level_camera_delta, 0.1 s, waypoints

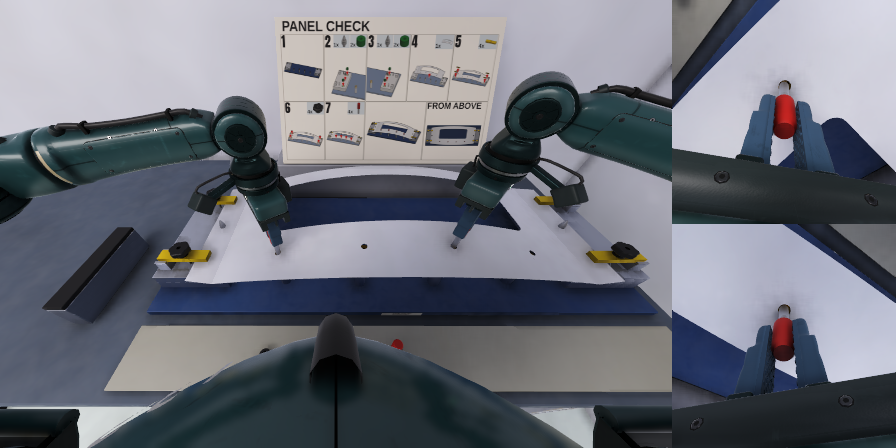R 236 301 285, -1 100 1, -71 0 -71, 16. L -121 329 290, 0 100 0, -53 0 85, 17. Base. Head 0 46. Camera 494, 0 72 70, 100 0 0

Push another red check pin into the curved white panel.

R500510500500500500484 L500512500500500500483 B500500500 E501498
